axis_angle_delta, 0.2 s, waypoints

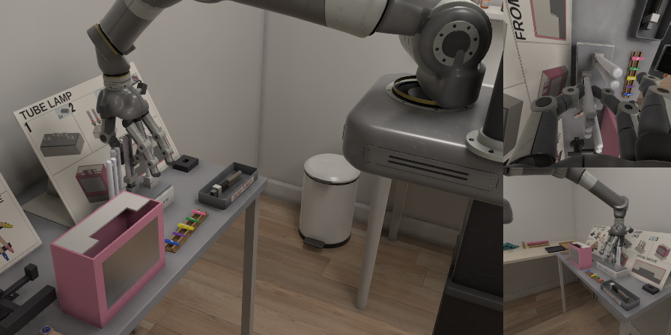R 703 0 147, -6 -1 -100, -100 -2 6, 4, tips 0 -14 176, 30 94 177, 0 13 177, -30 94 176. Camera -40 930 765, 36 -80 -48, -90 -43 4

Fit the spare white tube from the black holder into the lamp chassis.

position: 0.0 0.0 -0.3; gripper: 0.0; thumb: 0.0 0.8 -0.3; middle: 0.0 -1.3 -0.6; ring: 0.0 0.1 0.0
